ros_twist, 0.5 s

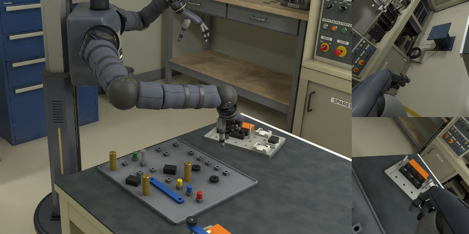R 501 -351 82, 0 0 -100, 38 93 0, 30, tips 15 16 124, 15 77 125, 7 44 74, -10 41 65, -22 40 59. L 423 293 256, 0 0 -100, -100 0 0, 96, tips 15 12 123, 21 -106 124, 4 -106 125, -12 -107 122, -28 -104 102. Base. Camera 275 -1794 802, 4 91 -41, 100 -3 3

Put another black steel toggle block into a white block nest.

right_twist: {linear: {x: -0.236, y: -0.119, z: -0.001}, angular: {x: 0.00, y: -0.01, z: 0.26}}
right_gripper: {position: 0.030}
right_thumb: {thumb_x: 0.000, thumb_y: 0.000, thumb_z: 0.000}
right_index: {index_x: 0.000, index_y: 0.000, index_z: 0.000}
right_middle: {middle_x: 0.000, middle_y: 0.000, middle_z: 0.000}
right_ring: {ring_x: 0.000, ring_y: -0.001, ring_z: 0.003}
right_little: {little_x: 0.000, little_y: 0.000, little_z: 0.000}
left_twist: {linear: {x: 0.000, y: 0.000, z: 0.000}, angular: {x: 0.00, y: 0.00, z: 0.00}}
left_gripper: {position: 0.096}
left_thumb: {thumb_x: 0.000, thumb_y: 0.000, thumb_z: 0.000}
left_index: {index_x: 0.000, index_y: 0.000, index_z: 0.000}
left_middle: {middle_x: 0.000, middle_y: 0.000, middle_z: 0.000}
left_ring: {ring_x: 0.000, ring_y: 0.000, ring_z: 0.000}
left_little: {little_x: 0.000, little_y: 0.000, little_z: 0.000}
cmd_vel: {linear: {x: 0.000, y: 0.000}, angular: {z: 0.000}}
